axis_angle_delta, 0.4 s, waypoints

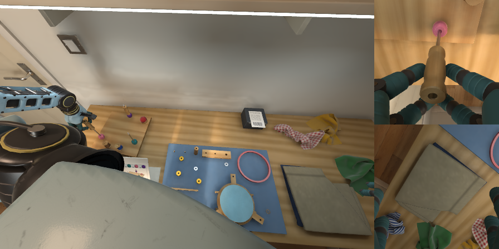R 378 -439 333, 0 0 -100, 50 87 0, 112, tips 19 -66 131, 19 66 131, -19 66 131, -19 -66 131. L 202 667 169, -3 26 -96, -94 -34 -6, 17, tips 18 15 131, 19 -18 130, -19 -6 130, -19 6 130. Base. Head 29 57. Camera 113 34 761, 47 26 -84, 48 -88 0

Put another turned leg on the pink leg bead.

right position: 0.0 0.0 0.0; rotation: 0.75 -0.66 0.02 0.1; index: 0.0 0.0 0.0; ring: 0.0 0.0 0.0
left position: -0.1 0.1 -0.8; gripper: 0.3; thumb: 0.0 -0.3 -0.1; index: 0.0 0.5 -0.2; middle: 0.0 0.4 -0.2; ring: 0.0 -0.4 -0.2
base: 0.0 0.0 0.0
head: 0.0 -0.1
